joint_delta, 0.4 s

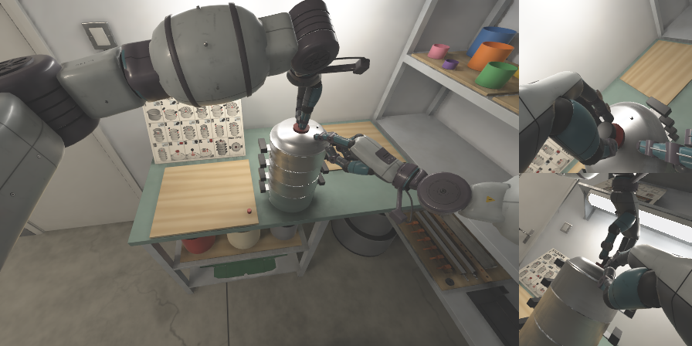R joints 71 90 -79 133 -61 -21 134, 587 -279 270, 63 37 -69, 60 34 73, 0, tips 44 96 117, 40 136 149, 7 50 81. L joints 110 13 -82 101 56 -85 70, 679 -205 356, 0 0 -100, -96 29 1, 26, tips 22 -34 153, 34 -80 154, 9 -81 155. Torso joints 496. Base. Head -8 47. Camera 183 -10 682, 68 -10 -73, -14 -99 0

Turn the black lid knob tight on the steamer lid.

R500497499496529511470500t500500500i498482506m500500500 L535558454460733760040485t501482495i499509497m500509496 B500500500
